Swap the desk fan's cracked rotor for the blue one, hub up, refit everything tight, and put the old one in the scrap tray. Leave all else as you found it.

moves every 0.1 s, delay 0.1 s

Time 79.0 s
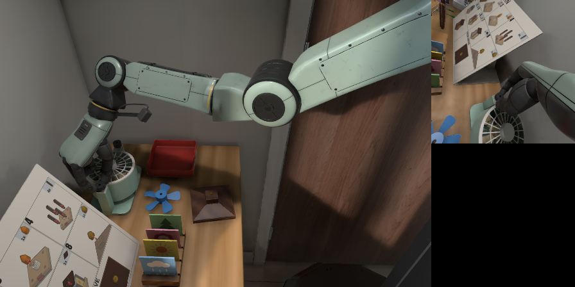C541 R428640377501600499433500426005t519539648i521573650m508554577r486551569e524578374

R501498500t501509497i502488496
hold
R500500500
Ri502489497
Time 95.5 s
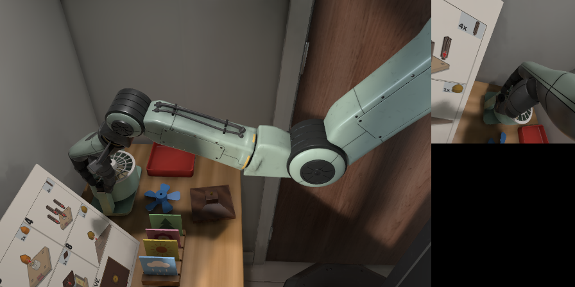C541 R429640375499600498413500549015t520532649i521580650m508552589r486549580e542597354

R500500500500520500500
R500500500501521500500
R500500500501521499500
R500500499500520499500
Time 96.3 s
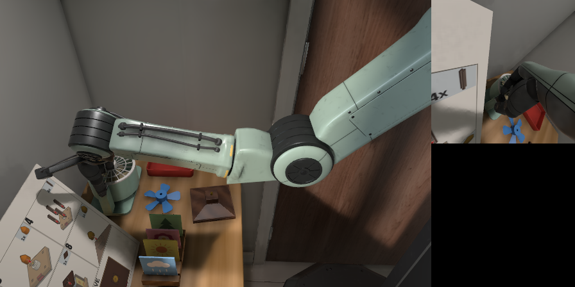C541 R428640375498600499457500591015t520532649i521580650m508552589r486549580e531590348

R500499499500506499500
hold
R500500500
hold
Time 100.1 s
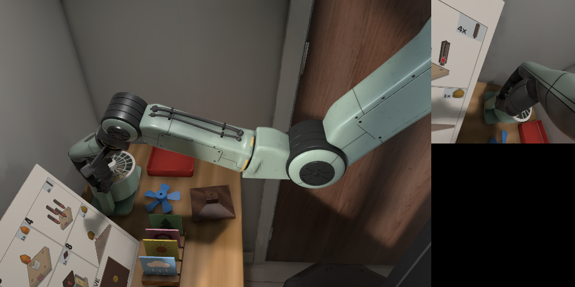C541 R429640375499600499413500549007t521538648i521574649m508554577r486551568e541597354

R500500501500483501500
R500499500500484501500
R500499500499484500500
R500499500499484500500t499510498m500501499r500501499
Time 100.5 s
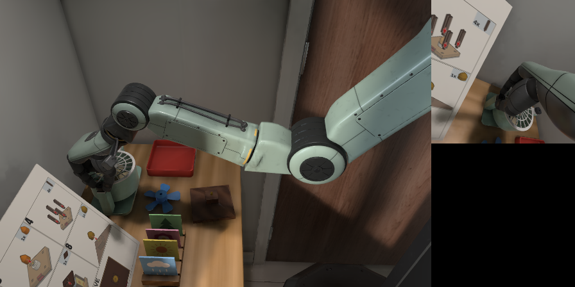C541 R429640375499600499403500525007t521538648i521574649m508553577r486551568e543598357

R500500500500484500500t498509498i501492498
R500499500500483500500t499510498i502491498
R500500501499482500500
R500500501499481500500t500510497
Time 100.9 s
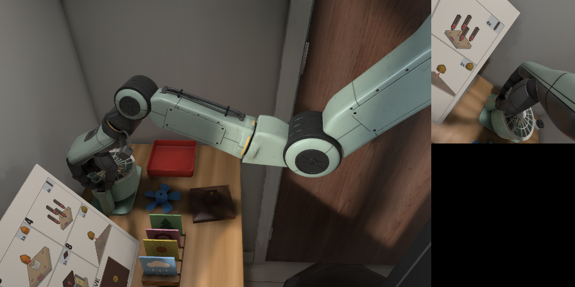C541 R429640375500600499400500500007t520538649i521575650m508554576r486552567e541596360

R501500500500481500500
R500500500500481500500
R500500500499481500500
R500500500499482500500
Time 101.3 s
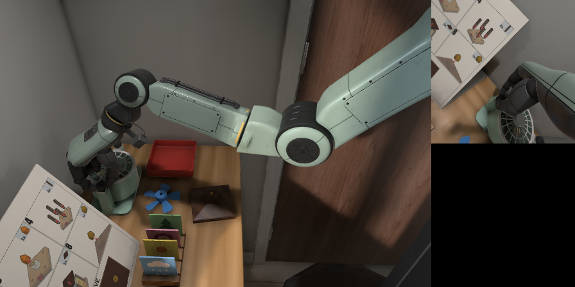C541 R430640375500600499404500471007t520538649i522574650m508554576r486552567e538593365

R500499500500484500500
R500500500500485500500t500508498i500492498
R500499500499485500500t500507498i500493498
R500499500499485500500t501508498i501492498
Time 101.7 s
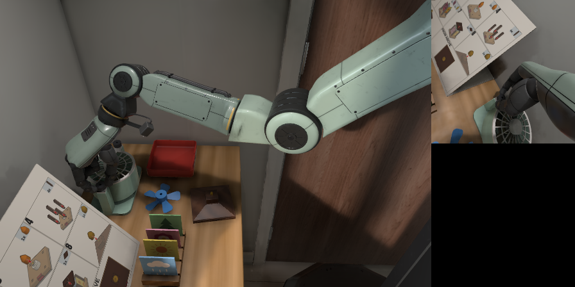C541 R430640376500600499415500447007t520538649i522574650m508554576r486552567e534589368

R500500500500485500500t501510497i502491497
R500500500500485500500t501508498i501493498
R500499500500489499500t500504499i500497499m500499501r500499501
R500499500500495499500m500499503r500499503
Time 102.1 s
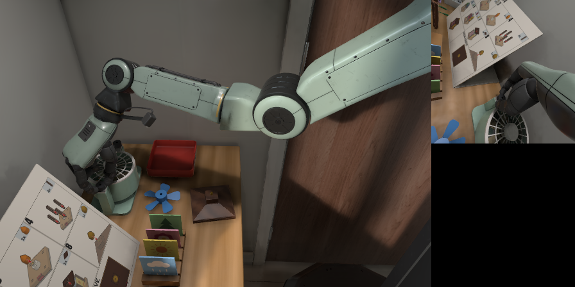C541 R430640376500600499430499429007t520538648i522574650m508554576r486552567e528582372

Rm500499504r500499503
hold
Rr500499502
Rm500500501
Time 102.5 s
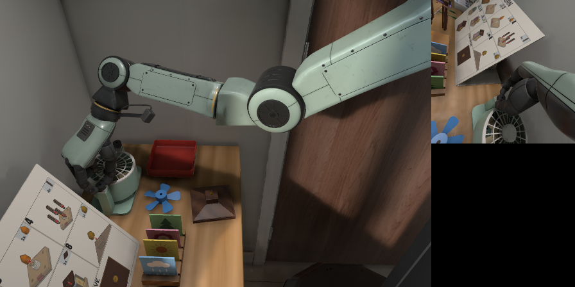C541 R430640376501600499433500426007t520538649i521575650m508553579r486551570e526580373

R500499500
hold
R500498500
hold
R500498500
R500497500t500506499i501494499r500500499
Rt500507498i501493498m500500499r500501498
Rt500508498i501492498m500501497
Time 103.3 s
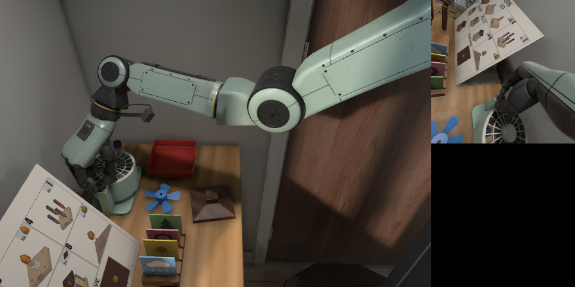C541 R430640376501600499433500426007t520538649i521575650m509553580r486550571e526580373

R500500500t500509497i501491497r500501498
Rm500501497r500501498
R500499500t499510498
hold
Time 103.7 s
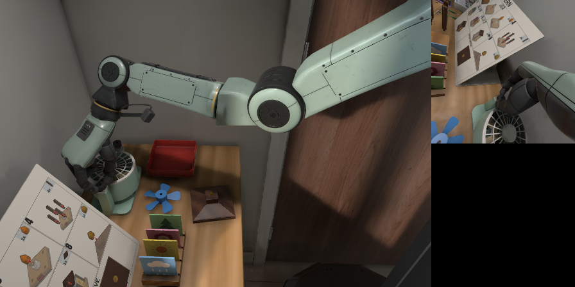C541 R430640376501600499433500426007t520538648i521574649m509554576r486552568e526580373

hold
hold
Rt500510497i501491498r500500499
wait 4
R500500500
hold
R500501500
Rt500507498i501494498
Rt500506498i501495498m500500501r500500501
Rt500505499i501496499m500499501
Rt500504499m500499503r500499503
hold
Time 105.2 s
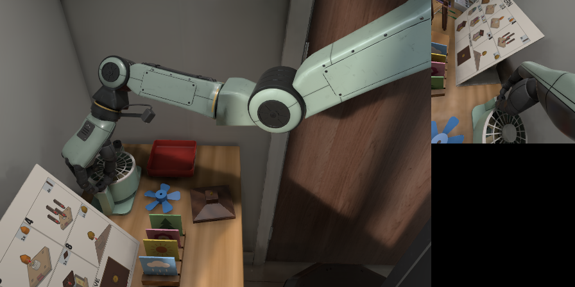C541 R430640376501600499433500426007t520538649i521575650m509554577r486552568e526581373

Ri500496499m500500503r500499503
R500500500t500502499i500498499m500500501r500500501
Rt500501500i500499500m500500499r500501499
Rt500499500i500501500m500500498r500501498
hold
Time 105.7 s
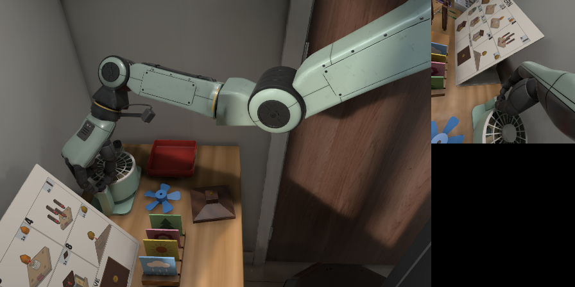C541 R430640376501600499433500426007t520537649i521575650m509553579r486551570e526581373

Rt500499500i500501500
Rt500499500i500501500
Rt500496500i500504500
Rt500497500
Rt500497500i500502500m500499504r500498503
Rm499500507r500498506
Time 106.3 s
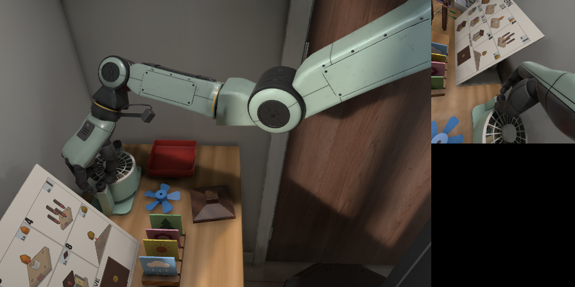C541 R430640376501600499433500426013t520534649i521579650m509553578r486551569e526581373

Ri499500500m499499508r500499507
Rm500500503r500499506
Rm500500503r500499505
Rm500500503
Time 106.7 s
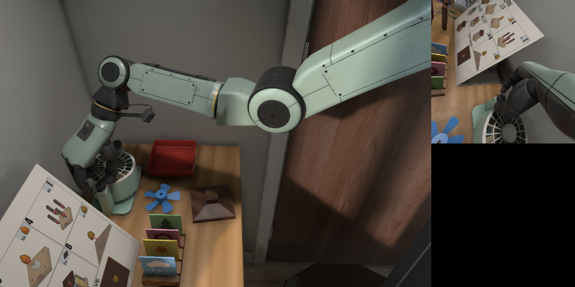C541 R430640376501600499433500426014t520533649i520580650m508552585r487549576e526581373

hold
Rm500500503
R500500500500503500500
R500500500500509500500
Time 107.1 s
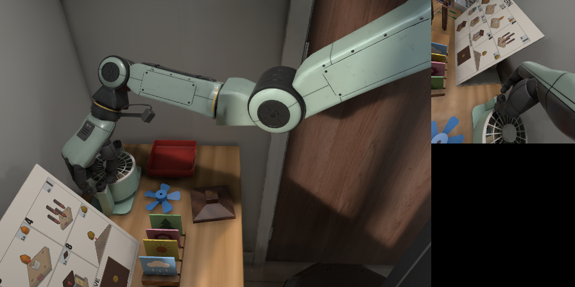C541 R430640376501600499432500426014t520533649i520580650m508552589r487548579e526581373

R500500500500513500500
R500500500500514500500
R500500500500514500500
R500501500500514500500
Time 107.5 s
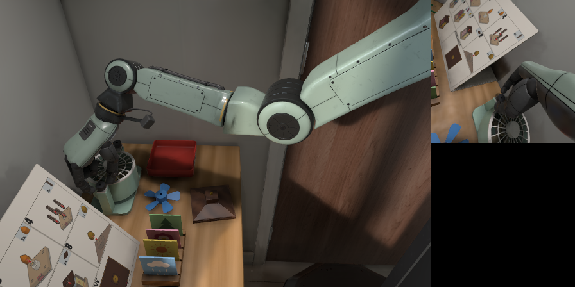C541 R430640376501600499419500441014t520533649i520580650m508552589r487548579e531586370

R499500500500515500500
R500500500501518500500
R500500499501520500500
R500500499500521500500
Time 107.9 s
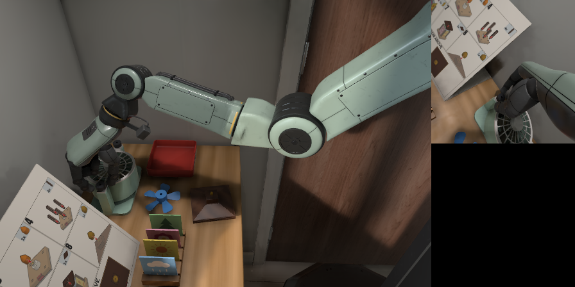C541 R430640376501600499407500464014t520533649i520580650m508552589r487548579e536591367

R500500500500521500500
R500500500501519500500
R500500500501517500500
R500500500500516500500
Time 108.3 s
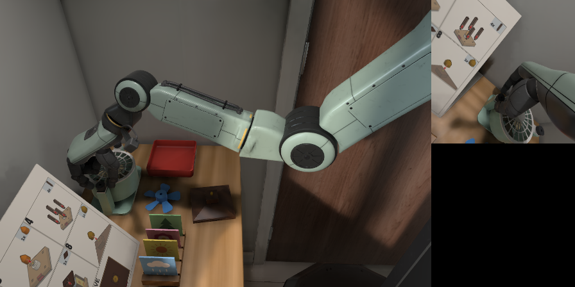C541 R429640375501600498400501494014t520533649i520580650m508552589r487548579e540595362

R500500500500516500500
R500500500501516500500
R500501500501513500500
hold
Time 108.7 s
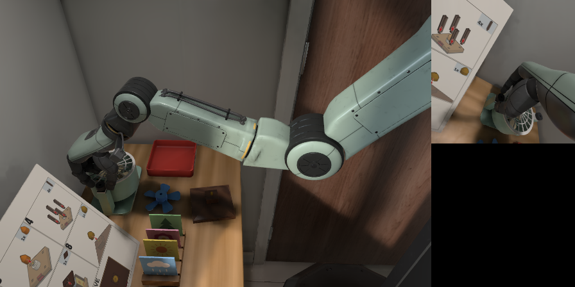C541 R429640375500600498402500519014t520533649i520580650m508552589r487548579e542597359

hold
hold
hold
R500499499
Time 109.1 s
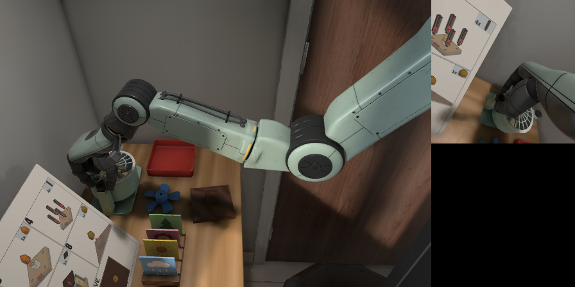C541 R429640375500600498402500521014t520533649i520580650m508552589r487548579e542597358

hold
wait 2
Rt499504500i500497500
Rt499505500i500495500
Rt500505500
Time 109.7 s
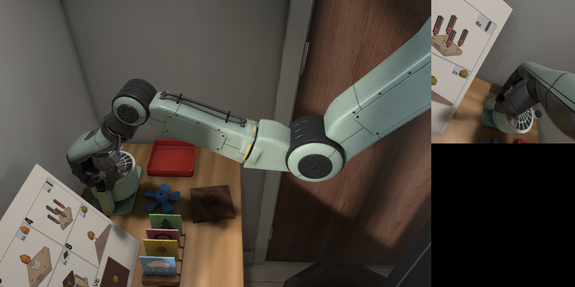C541 R429640375500600499402500521012t520534649i520579650m508552590r487548579e542597358

Rt500505500i501495500
Rt500505500i500499500
Rt500503499i500496499
Rt501506498i501493498m500500497r500500497
Rt501509497i502489497m500499496r500500496
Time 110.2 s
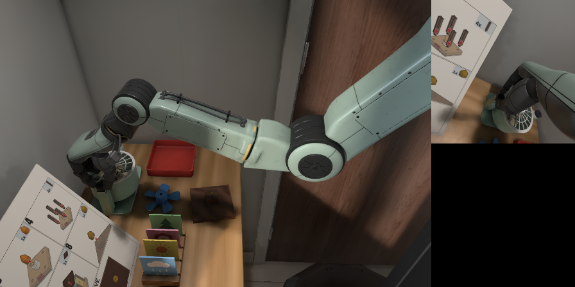C541 R429640375500600499402500521006t519538649i521576650m508552590r487548579e542597358

hold
R500500500t501510497i502489497m500500496r500500497
Rm500500496r500500497
Rm500500496r500500497
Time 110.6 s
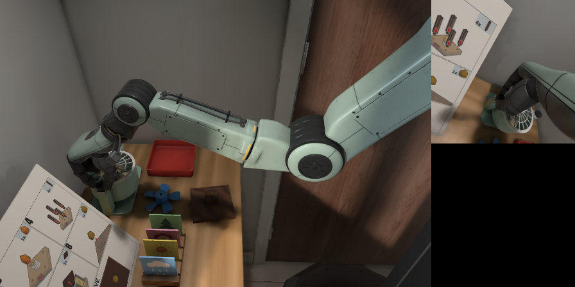C541 R429640375500600499402500521005t520539648i521574650m508552584r487548575e542597358

Ri501490497m500500496r500501497
Rm500500496r500501497
hold
Rm500501497r500501497
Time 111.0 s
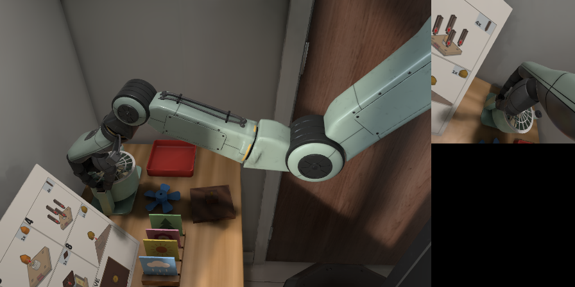C541 R429640375500600499402500521005t520539648i521574650m508552579r487549571e542597358

hold
hold
R500500500500497500500m500501498r500502499
R500500500500491500500
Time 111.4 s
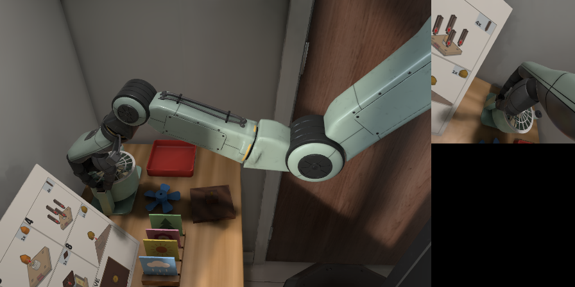C541 R429640375500600499402500520006t519539648i521574650m508553577r487550568e542597358

R500500500500486500500
R500500500500488500500
hold
hold
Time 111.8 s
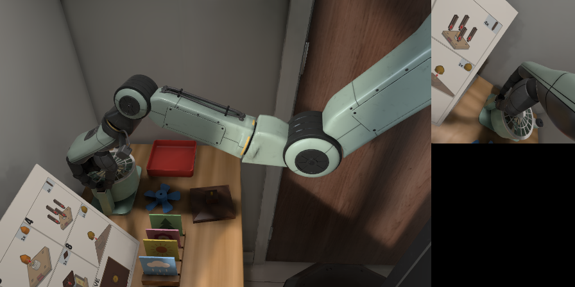C541 R429640375500600499400500504006t520538648i521574650m508554575r487552568e542597360

hold
hold
R500499500
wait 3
R500498500
hold
R500500500
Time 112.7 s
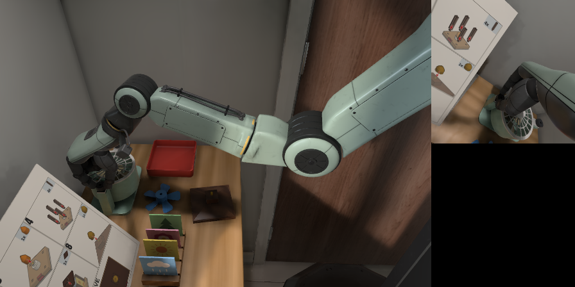C541 R429640375500600499400500504006t520538648i521574650m508554575r487552568e542597360

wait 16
Rt500506499i501494499
Rt500501500i500499500
Rt500499500i500501500
hold
Rt500499500i500501500
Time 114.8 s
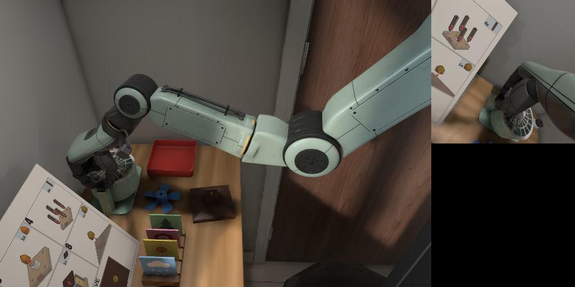C541 R429640375500600499400500504009t519537649i521576650m508554575r487552568e542597360

hold
Rt500496500i499504500
hold
Rm500500502r500499503
Rm500499508r500498506
Rm500499510r500499506
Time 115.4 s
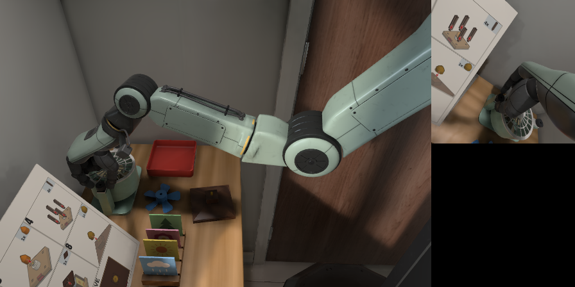C541 R429640375500600499400500504015t519533649i520580650m508554576r487552568e542597360

Rm500499508r500499506
Rm499500506r500499505
Rm499500503r500498505
Rm500500503
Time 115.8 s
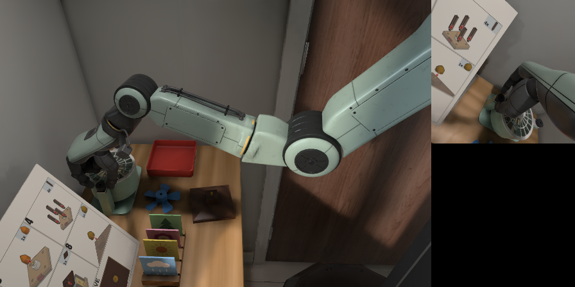C541 R429640375500600499400500504014t519533649i520580650m508552586r487550576e542597360

hold
R500501500i500499500
R501503500m500501501
R501504500
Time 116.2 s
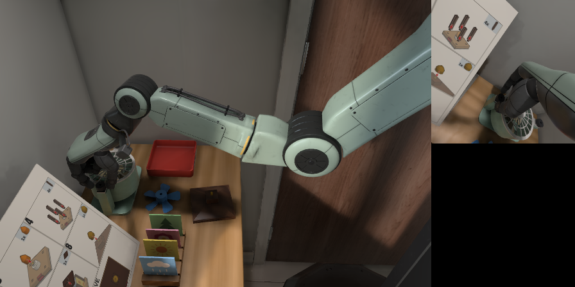C541 R429640375500600499400500504014t519533649i520580650m508552589r487548579e542597360

hold
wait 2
R500500500t500503500i500496500
Rt500505500i501494500
Rt500505500i501494500
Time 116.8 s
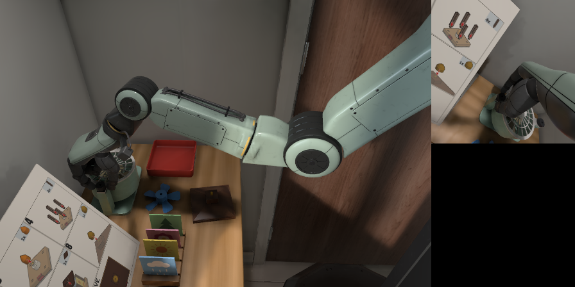C541 R429641375500600499400500504013t519533649i520579650m508553590r487548579e542597360

Rt500505500i500498500
Rt500504500
Rt500502499i501495498
Rt500505498i501490498m500500498r500500498
Rt501509497i502487496m500499496r500500496
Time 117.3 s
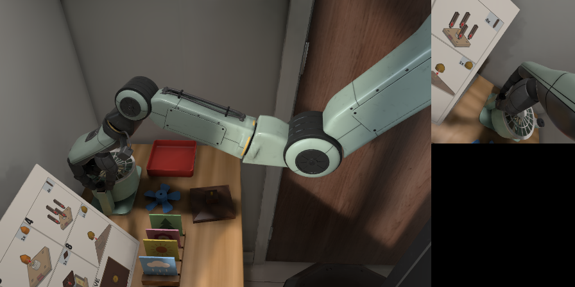C541 R430641375500600499400500504007t519538649i521576651m508553590r487548579e542597360

hold
Rm500500496r500500496
Rm500500496r500500497
Rm500500496r500500497
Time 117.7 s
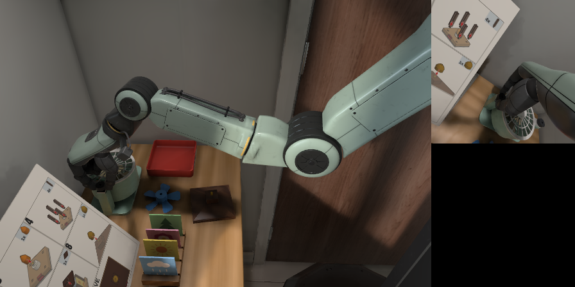C541 R429641375500600499400500504005t520538648i521574650m508552586r487548575e542597360

Rm500500496r500501497
R500500500
Rm500500496r500501497
hold
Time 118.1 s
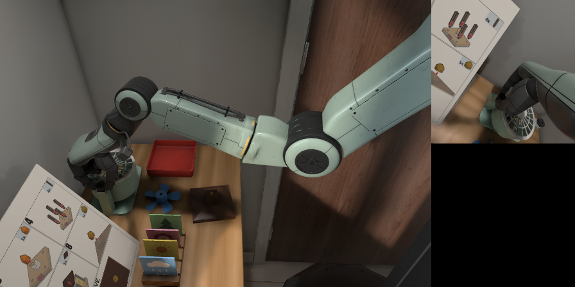C541 R429641375500600499400500504006t520538648i521574650m508553581r487549571e542597360

Rm500500497r500501497
hold
Rm500501498r500502499
hold
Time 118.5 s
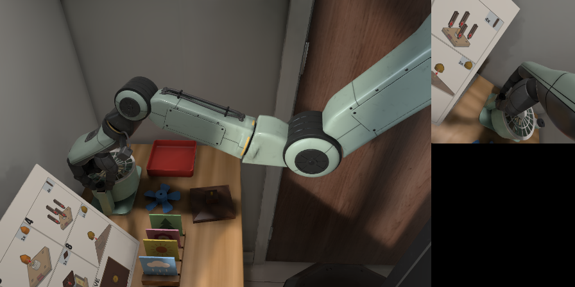C541 R429641375500600499400500504006t520538648i521574650m509553577r487551568e542597360

hold
R500499500500497500500
R500499500500491500500
R500500500500487500500
R500500500500485500500
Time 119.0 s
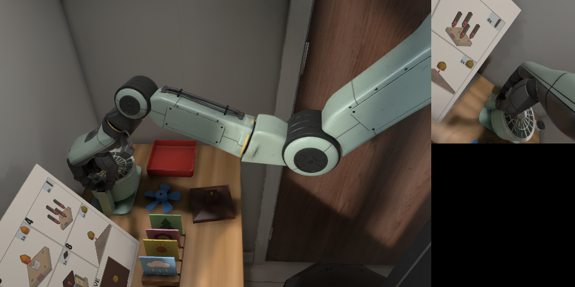C541 R429641375500600499400500498006t520538648i521574650m509553576r487552568e541596361

R501499500500485500500
R501499500500485500500
R500500500500485500500
R500499501500485500500
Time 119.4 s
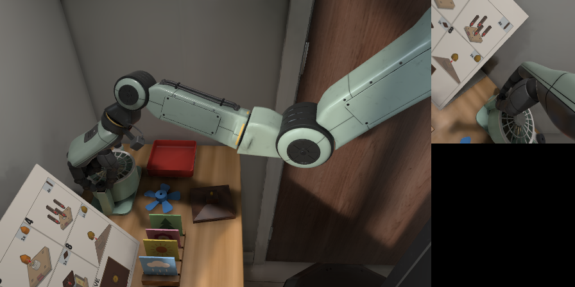C541 R429641376501600500403500475006t519538648i521574650m509553576r487552568e539594364

R500499501499485500500
R500500500499485500500
R501499500500485500500
R500499500500486500500
